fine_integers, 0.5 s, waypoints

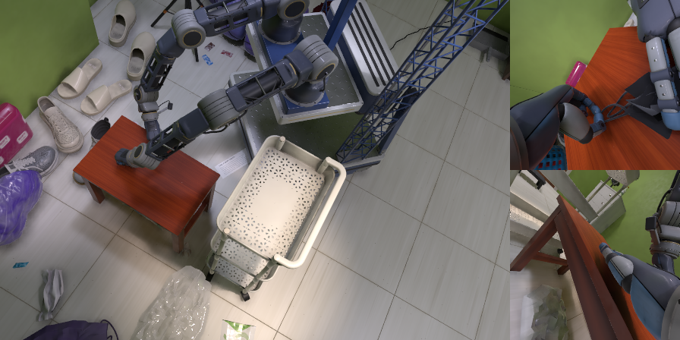R 713 105 315, -3 36 -93, 6 93 36, 25, tips 46 87 62, 22 121 81, 4 129 86, -15 122 82. L 843 168 352, 8 7 -99, -66 75 0, 0, tips 14 -32 91, 16 -42 92, 5 -38 54, -8 -36 48. Camera 794 878 1842, -25 -35 -90, -95 28 16
71324,10523,31531,-911,-30496,-5736,2496,4626,8708,6231,2223,12070,8144,388,12859,8600,-1465,12168,8202,84277,16793,35233,-10793,28484,529,0,1435,-3240,9137,1602,-4224,9206,539,-3762,5409,-826,-3586,4832

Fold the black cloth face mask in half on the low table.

71044,10484,31036,-909,-30495,-5729,2468,4632,8704,6233,2274,11976,8140,397,12827,8625,-1471,12055,8309,84308,16765,35158,-10791,28485,529,0,1529,-3765,8835,1687,-3752,8849,537,-3767,5429,-826,-3584,4840
